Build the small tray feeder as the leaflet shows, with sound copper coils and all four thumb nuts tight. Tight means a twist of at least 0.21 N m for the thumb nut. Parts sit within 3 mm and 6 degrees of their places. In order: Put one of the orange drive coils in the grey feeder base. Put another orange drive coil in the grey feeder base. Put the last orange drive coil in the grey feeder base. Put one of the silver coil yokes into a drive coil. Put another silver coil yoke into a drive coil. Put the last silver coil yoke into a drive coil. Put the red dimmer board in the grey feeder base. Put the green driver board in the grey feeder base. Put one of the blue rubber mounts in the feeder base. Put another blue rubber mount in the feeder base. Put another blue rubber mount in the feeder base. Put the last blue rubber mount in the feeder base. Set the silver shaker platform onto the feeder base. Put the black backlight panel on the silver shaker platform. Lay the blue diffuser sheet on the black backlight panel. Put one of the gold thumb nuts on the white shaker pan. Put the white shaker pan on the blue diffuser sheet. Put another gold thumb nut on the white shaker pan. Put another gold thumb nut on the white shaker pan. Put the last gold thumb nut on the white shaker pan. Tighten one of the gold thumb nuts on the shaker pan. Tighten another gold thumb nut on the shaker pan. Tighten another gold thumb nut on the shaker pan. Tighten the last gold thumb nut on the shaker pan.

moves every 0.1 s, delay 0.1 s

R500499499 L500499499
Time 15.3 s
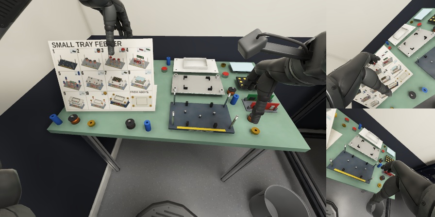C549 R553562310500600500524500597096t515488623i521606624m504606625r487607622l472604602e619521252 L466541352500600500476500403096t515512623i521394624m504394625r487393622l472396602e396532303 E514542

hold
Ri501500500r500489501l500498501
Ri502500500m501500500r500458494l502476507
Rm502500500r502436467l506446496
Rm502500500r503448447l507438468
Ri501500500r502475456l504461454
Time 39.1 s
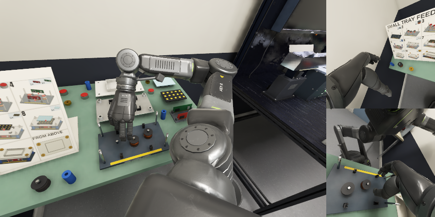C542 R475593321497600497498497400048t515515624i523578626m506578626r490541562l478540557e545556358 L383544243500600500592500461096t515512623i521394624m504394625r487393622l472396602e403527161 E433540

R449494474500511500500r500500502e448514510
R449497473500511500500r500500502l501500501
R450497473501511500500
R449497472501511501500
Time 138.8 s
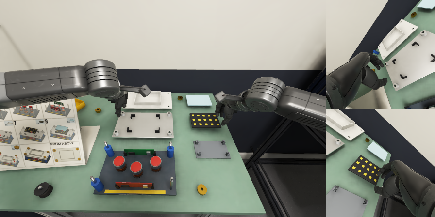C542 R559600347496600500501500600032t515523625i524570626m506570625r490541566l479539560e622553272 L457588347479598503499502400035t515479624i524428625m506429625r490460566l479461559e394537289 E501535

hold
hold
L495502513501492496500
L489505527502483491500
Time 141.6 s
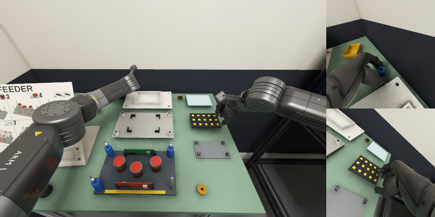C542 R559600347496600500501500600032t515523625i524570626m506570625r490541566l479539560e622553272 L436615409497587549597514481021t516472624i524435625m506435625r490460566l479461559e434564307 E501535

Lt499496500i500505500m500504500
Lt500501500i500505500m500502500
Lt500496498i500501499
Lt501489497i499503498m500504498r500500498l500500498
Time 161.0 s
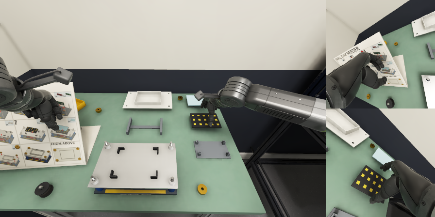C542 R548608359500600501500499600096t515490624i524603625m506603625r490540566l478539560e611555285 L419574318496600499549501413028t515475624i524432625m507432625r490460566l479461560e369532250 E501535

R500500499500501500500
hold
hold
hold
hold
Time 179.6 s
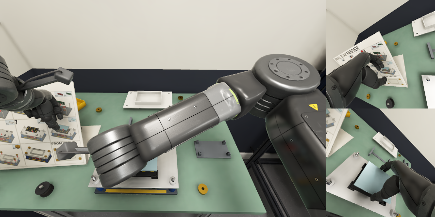C542 R478598303500600501501499600085t515496625i524596625m506597625r490542556l478541551e551537305 L419574318496600499549501413028t515475624i524432625m507432625r490460566l479461560e370531251 E501535

hold
hold
hold
R500501500500500499500
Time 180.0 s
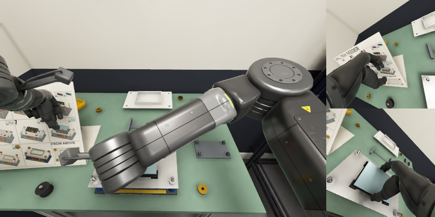C542 R478599303500600501501499600085t515496625i524596625m506597625r489543556l478542551e551537305 L419574318496600499549501413028t515475624i524432625m507432625r490460566l479461560e369531251 E501535

R499504500500499498500
R499507500
R500508500
hold
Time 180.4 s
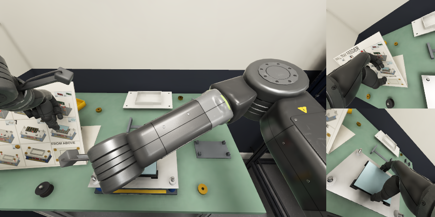C542 R478601303502600501500499600085t515496625i524596625m506596625r489543556l478542551e549539306 L419574318496600499549501413028t515475624i524432625m507432625r490460566l479461560e369531251 E501535

hold
hold
Rt500513502i500493501m500494500 Lt500503501i500496501m500496500
R501499499t500504501i500498500m500498500 Lt500506501i500494501m500494500
Rt500499500i500501500m500501500 Lt500505500
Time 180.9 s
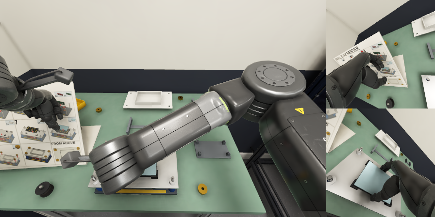C542 R478602303502600501500499600085t515496624i524596625m506596625r489543556l478542551e549539306 L419574318496600499549501413029t515476624i524431625m507431626r490460566l479461560e369531251 E501535

Rt500499500i500502500
Rt500499500i500502500m500502500
R501497500t500498500i500502500m500503500
R503486502t500497500i500503500m500504500
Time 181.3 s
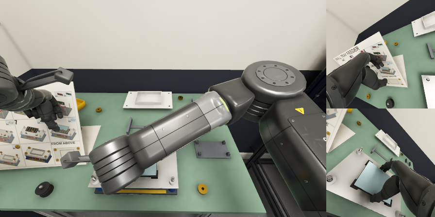C542 R478602303502600501500499600090t515493624i524598625m506598625r489543556l478542551e550539306 L419574318496600499549501413040t515480624i524426626m507426626r490460566l479461560e369531251 E501535

R507475508t500498500i500503500m500504500r500500501l500500501
R515474521i500502500r500498504l501498504
R523479534r500499503l500499503
R528483542t500501500r500498506l500499504
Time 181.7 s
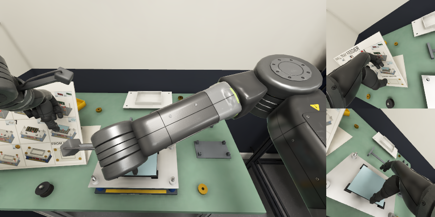C542 R482594309502600501500499600096t515491624i524602625m506602625r490542558l478541553e559535305 L419574318496600499549501413040t515481624i524426626m507426626r490460566l479461560e370531251 E501535

R530485545500501500500r500500504e537495495
R529487544r500500504l501498504e533496494
R529487544r500500502e530500494
R529487544r500500502l501499503e527501494
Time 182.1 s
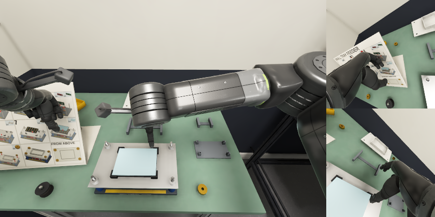C542 R493588328502600500501500600096t515492624i524602625m506602625r490541563l478539557e573534303 L419574318496600499549501413040t515481624i524426626m507426626r490460566l479461560e369531250 E501535

R529488544r500500502e523501494
R530487544r500500502e520500494
R530488544
R529490544r500499501
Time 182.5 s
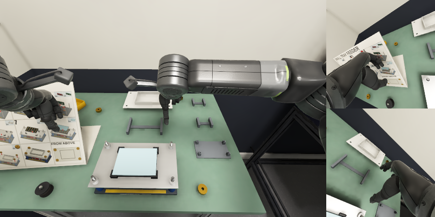C542 R505583346502600500501500600096t515492624i524602625m506602625r490541565l478539559e582534300 L419574318496600499549501413040t515481624i524426626m507426626r490460566l479461560e369531250 E501535

R528495542
R521509531
R513520519
R506517508
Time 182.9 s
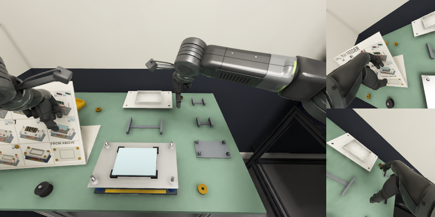C542 R514584362502600500501500600096t515492624i524602625m506602625r490540566l478539559e584539300 L419573318496600499549501413040t515481624i524426626m507426626r490460566l479461560e369531250 E501535

hold
hold
R501499498
hold
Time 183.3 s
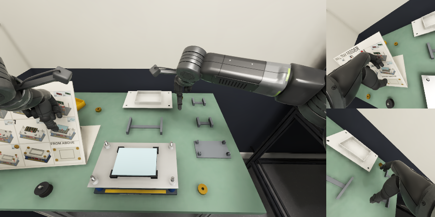C542 R515587363502600501501499600096t515492624i524602625m506602625r490540566l478539559e585540300 L419573318496600499549501413040t515481624i524426626m507426626r490460566l479461560e369531250 E501535

B500501505
B498505518
B497511536
B495515551
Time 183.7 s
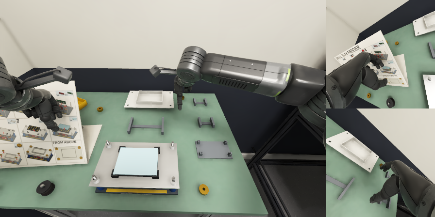C542 R515587363502600501501499600096t515492624i524602625m506602625r490540566l478539559e584540300 L419573318496600498549501413040t515481624i524426626m507426626r490460566l479461560e368531250 E501535

B494517559
B494518560
B495516554
B496512541
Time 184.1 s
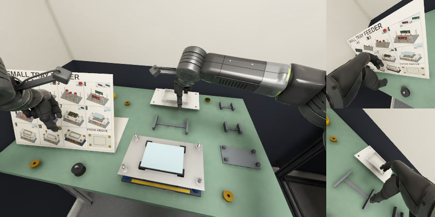C542 R515587363502600501501499600096t515492624i524602625m506602625r490540566l478539559e583540302 L419573317497600499549501413040t515481624i524426626m507426626r490460566l479461560e368531247 E501535

L504498500500500500500 B498507524
hold
hold
hold
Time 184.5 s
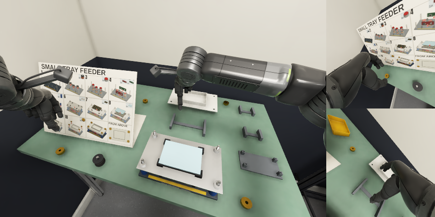C542 R516587363502600501501499600096t515492624i524602625m506602625r490540566l478539559e586540300 L420573318497600499549500413040t515481624i524426626m507426626r490460566l479461560e370531251 E501535

hold
hold
hold
hold
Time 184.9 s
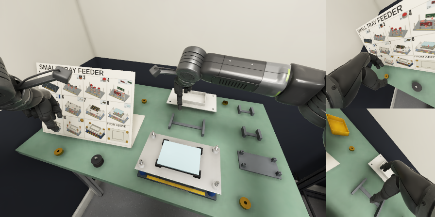C542 R515587363502600501501499600096t515492624i524602625m506602625r490540566l478539559e585540300 L419573318497600499549500413040t515481624i524426626m507426626r490460566l479461560e369531250 E501535

hold
R501500499 L501499499
R500506499e500526505 L501505500e497522508
R500516500e500555510 L501515500499500500500e496545516
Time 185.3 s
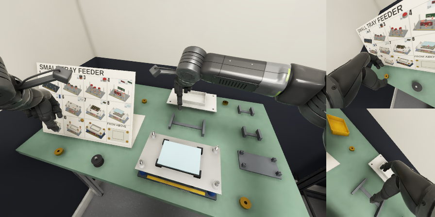C542 R515587363502600501501499600096t515492624i524602625m506602625r490540566l478539559e585543301 L419573318497600499549501413040t515481624i524426626m507426626r490460566l479461560e368534251 E501535

R501526501499500500500e498572513 L500525501e496558519
R502527501e496571512 L501526501e498557518
R502522499e493567511 L501522499e499554517
R501514497e490559510 L501514497e501548517
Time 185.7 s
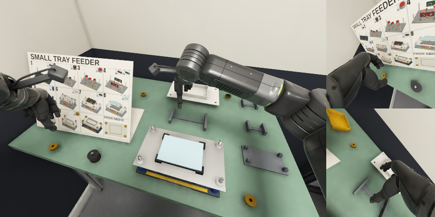C544 R515588359502600500501500600096t515492624i524602625m506602625r490540566l478539559e584556300 L419574313497600497549499413040t515481624i524426626m507426626r490460566l479461560e368543252 E501535

R501504497501500500500e487545507 L501504496501500500500e502535514
R501498498e489524503 Le502519509
Re494507500 L501496498501500500500
R501499498
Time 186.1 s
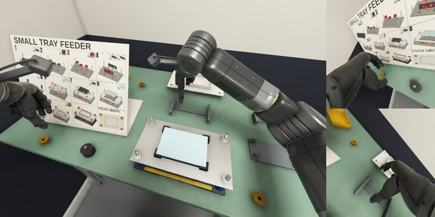C546 R515583353502600501501499600096t515492624i524602625m506602625r490540566l478539559e580567297 L419569308497600498549500413040t515481624i524426626m507426626r490460566l479461560e368550252 E501535

hold
hold
Ri500501500
Rt500495499i500507498m500503499r500500502
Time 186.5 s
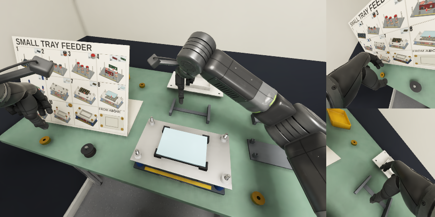C546 R515583354502600501501499600096t515492624i524602625m506602625r490540566l478539559e580568298 L419570308497600499549500413040t515481624i524426626m507426626r490460566l479461560e368550253 E501535

Rt497485494i499516492m499512495r499504520l501498508
Rt500478489i498525485m499519490r497533545l498510534
Rt502478485i497520484m498520487r495573542l494548545
Rt501485488r499579520l489583518
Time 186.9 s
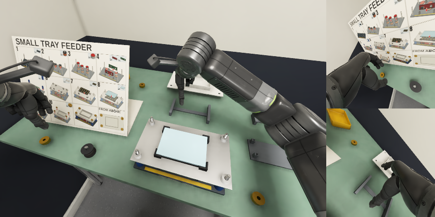C546 R515583354502600501500499600096t514475617i522620617m505617619r488554601l479540582e580568298 L419570308497600499549500413040t515481624i524426626m507426626r490460566l479461560e368550253 E501535

Rt500492493m499510492r501555497l492573495
Rt500494496
Rt501498497m500504497r500512493l501511490
Rt501499498l500506493
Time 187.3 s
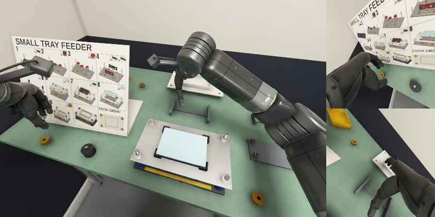C546 R515583354502600501500499600096t516464608i521629607m504629609r488623609l469620589e580568298 L419570308497600499549500413040t515481624i524426626m507426626r490460566l479461560e368550253 E501535

R503499502t500507506i500497503m500497503r500500502l502497503 L500501499500503500500
R509499512500503500500t499512509i500491508m500491508r500491509l502491509 L494506500500514500500
R517498523500505500500t499512508i500489509m500488509r500489509 L487512500500525500500
R523498533500507501500t499510505i500488509m500488509r500488509l501490508 L483514500501531499500
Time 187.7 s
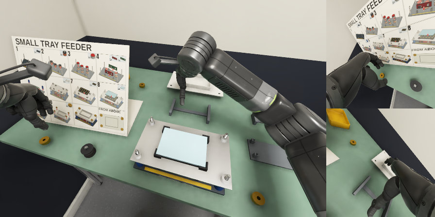C546 R517583357502600500503500600096t516471614i521624612m504625613r488623611l471617593e580567298 L417572308497600498538500407040t515481624i524426626m507426626r490460566l479461560e365551243 E501535

R528498540501508501500i500489508m500489508r500494504l500495504 L483514500501533499500
R531498544501509501500t500504502i500495503m500496503r500495503l500496503 L484514501501533499500
R532498544501509501500t500503502i500495503m500496503r500496502 L484515502501532499500
R531500543500509501500t500503502m500498501r500497502 L483515501500532499500
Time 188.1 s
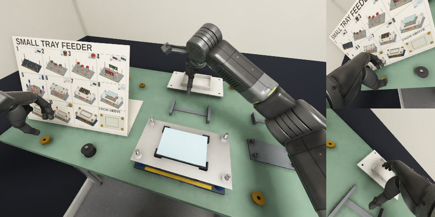C546 R528583374501600500515500599096t515480618i521613620m504614621r488614617l472610598e578564299 L410578309497600500493500400040t515481624i524426626m507426626r490460566l479461560e362551224 E501535

R529502540501509500500t500498499i500496502m500497501 L483515501500533499500
R522509531501507500500t500494497i501499500m500499500 L484515501501533499500
R515513520501505500500t500501500 L484516501500532499500
R508509509501503500500t500507503i500498501m500499501 L485516501500532499500
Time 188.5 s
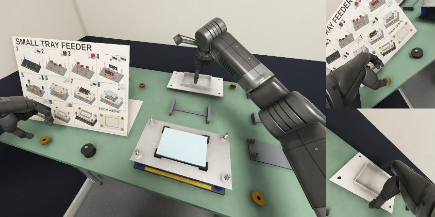C546 R539586389500600499525501597096t515478618i521610622m504611622r488612619l472609599e572561301 L403585310499600500449500414040t515481624i524426626m507426626r490460566l479461560e362550219 E501535

Rt500514505i500495502m500497501 L487517501500532499500
Rt500514504i499493503m500496501 L490518500500529500500
R501499499t500497499i500503499m500501499 L493518500500524500500
L497511499500515500500
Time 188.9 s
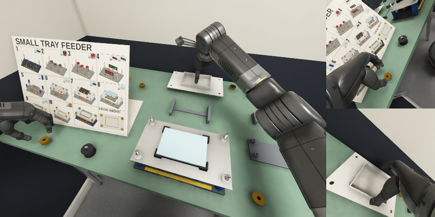C546 R540587390500600500527500596096t515490622i521606623m504609623r488612619l472609599e572561301 L398592310500600500420500440040t515481624i524426626m507426626r490460566l479461560e362551223 E501535

L500503499
Rt500497499m500501500
hold
Rt500499500i500499500r500499500l500499501 Lt500499500i500502500m500501500
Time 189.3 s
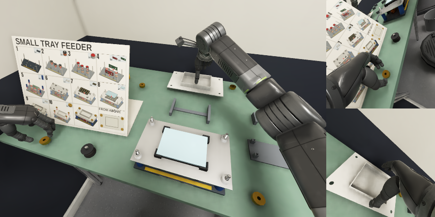C546 R540587390500600500527500596096t515483620i521611622m504611622r488612619l472609599e572561301 L397595310500600500413500451040t515481624i524426626m507426626r490460566l479461560e362552225 E501535

R500506499t500504503i500494503m500495503r500494503l500495503 L501504499t500494500i500507500m500506500
R500517500i500495503r500495503 L500513499500500501500t500495500
R501520500t500506502m500495502r500496502l500495503 L500516499t500495500i500507500m500506500
R502514499t500506502i500495502m500495501r500495500e503505499 L500512499t500496500i500507500m500506500
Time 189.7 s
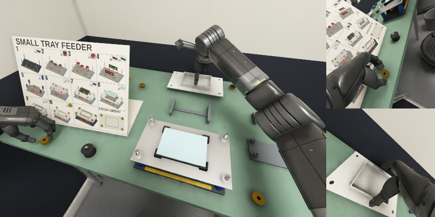C546 R540591391500600500527500596096t515485622i521607624m504608625r488608621l472605602e572563301 L397598310500600500413500451031t515477624i524431626m507430626r490460566l479461560e362552225 E501535

R501506499i500495501m500495500r500495500 L501505499t500496500i500507500m500506500
Rt500502501i500499500m500495500r500495500 Lt500496500i499502499m500506500
Rt500497499i500501500m500495500r500495500 L501499499t500501500m500506500
Rt500503501i500495501m500499500r500494500l501498501 Lt501494499i499506499m500503499
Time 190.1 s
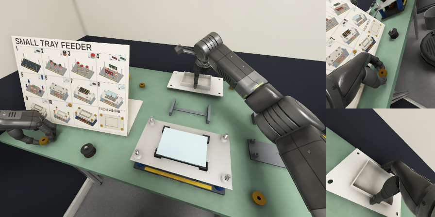C546 R540594391500600500527500596096t515488623i521604624m504602625r488602621l472603603e573564300 L397601310499600500413499451023t514475625i524436626m507437626r490460566l479461560e362552225 E501535

Rt500514504i500489503m500497501r500498500l501494503 Lt502485496i499512498m499506497r500499498l500499498
Rt500526505i500485504m500496501r500497501 Lt502480494i499512497m499507496r500500497l501500497
Rt500528505m500494501 Ll501499497
R501499499i500485502m500493500 Lt502480495i498512496m500507497r500500497l501499497
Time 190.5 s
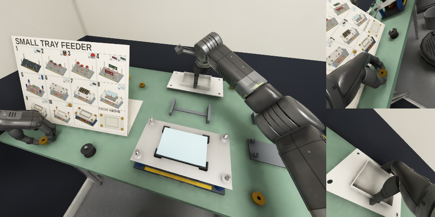C546 R540594391500600500527500596096t515488623i521602625m504601626r488601621l472598605e573564300 L397601310500600500413499451021t514474624i525438626m506439625r490460564l479461558e362552225 E501535

R501498499 Li497513496r500500497
R501494498 Ll500500498
R500488496 Lt503480494r500500497l500500498
R498482490 Lt503479494m500508497l500500498
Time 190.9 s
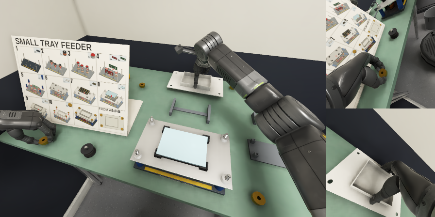C546 R540594390500600499527501596096t515489623i521601625m504601625r488601622l473597606e573564300 L397601310500600500413499451020t514474624i524438626m506439625r490460561l479460555e362552225 E501535

R495480476 Lt504477493i498514495r500499497l500499498
R491480463 Ll500499498
R488482454
R487482450 Lr499499499l500499499
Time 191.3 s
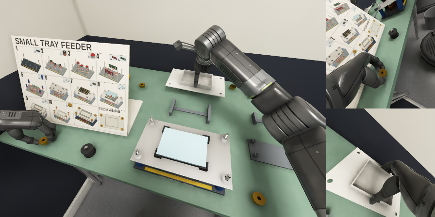C546 R537587382500600500527500596096t515489623i521601625m504601625r488601622l473597606e578564299 L397601310500600500413499451020t514473624i525438626m507439625r490459558l479459552e362552225 E501535

R486484449e515503494
R486485449e511500495
R486485448e511493497 Lr500499499
R486484448e512482497
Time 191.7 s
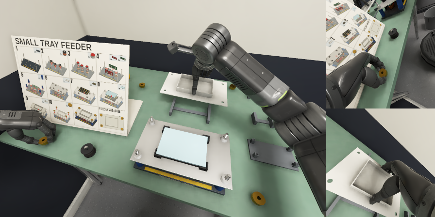C546 R531581359500600501527499596096t515489623i521601625m504601625r488601622l473597606e586565296 L397601310500600500413499451020t514473624i525438626m507439625r490458557l478458551e362552225 E501535

R486485449e513472498
R486484448e511465498 Lt505476492m499509496r500499499
R487486448e507463498
R486484448e502459498 Lt505475492i496514495
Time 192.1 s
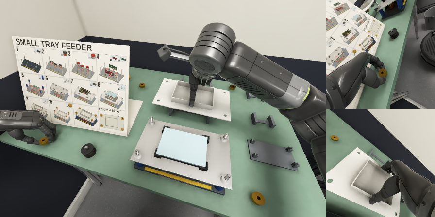C546 R525576340500600501527499596096t515489623i521601625m504601625r488601622l473597606e590556295 L397601310500600500413499451020t514473624i525438626m507439625r490458556l478458551e362552225 E501535

R486484448e499456497 Li496515495
R486484448e496454496
R486484448e492451494
R486487449e489448491
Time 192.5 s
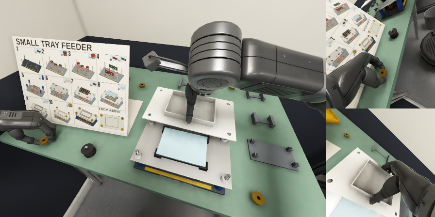C546 R519569317500600501527499596096t515489623i521601625m504601625r488601622l473597606e589534293 L397601310500600500413499451020t514473624i524437626m506439625r490457556l478458551e362552226 E501535

R486493451e485448488
R488501457e485453487
R493512473e488471491
R497515488t499526504i499487503r501497501e493484495 Lt504474492i497516495m499510496
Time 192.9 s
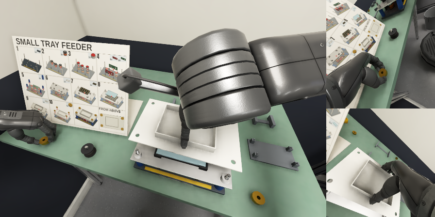C546 R514569299500600501527499596096t515489623i521601625m504601625r488601622l473597606e584516289 L397601310500600500413500451020t515473624i524437626m506439625r490457556l478458551e362552226 E501535

R500512496e497495499
Re499497499 Lt504474491i497516494
Li497517494m500509496
hold
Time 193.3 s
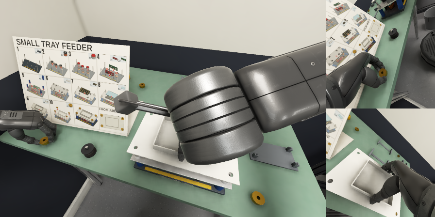C546 R513573297500600500527500596096t515490624i521602625m504601625r488601622l473597606e583515289 L397601310499600500413499451020t515473624i524437626m506439625r490457556l478458551e362552226 E501535

hold
hold
R501502500499499500500e500498499
R501505500e500498499
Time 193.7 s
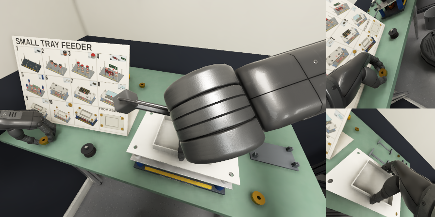C546 R513574297500600499527501596096t515490624i521602625m504601625r488601622l473597606e583515288 L397601310500600500413499451020t515473624i524437626m506439625r490457556l478458551e362552226 E501535

R501506500e499496498
R501506500e499495498
R501506499e498495498
R501507499e497500501
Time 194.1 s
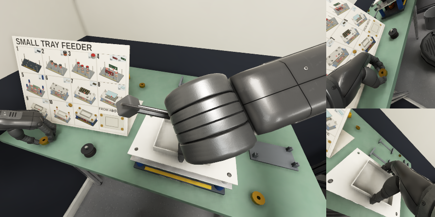C546 R513577297500600499526501596096t515490624i521602625m504601625r488601622l473597606e583513288 L397601310500600500413499451020t515473624i524437626m506439625r490457556l478458551e362552226 E501535

R501508499
R501508499
Lt503475491
hold
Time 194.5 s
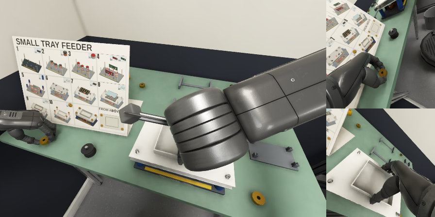C546 R513580297500600499526501597096t515490624i521602625m504601625r488601622l473597606e582515289 L397601310500600500413499451020t515473624i524437626m506439625r490457556l478458551e362552226 E501535

R501499499
hold
hold
Rt499512503i500493502m500496501r500499500 L501489499500498500500t503477493i498515495m500507497
R501498499t499500500i500499500m500499500r500500501 L502478499500495500500t502479494i498514495
